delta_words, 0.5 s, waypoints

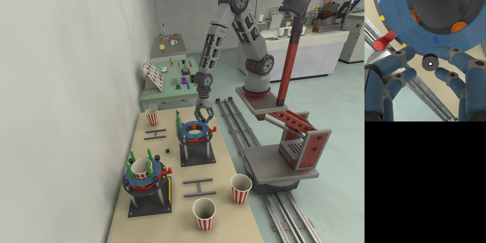R 70 617 910, -1 100 0, -88 0 48, 26, tips 19 -20 146, 18 22 146, -18 22 147, -18 -22 147. Base. Camera 830, -6 56 82, 99 11 0

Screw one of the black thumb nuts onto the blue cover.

R right 4 up 1 away 20 tipaway 0 open 1t500499500i500499500m500500500r500500500 B500500500
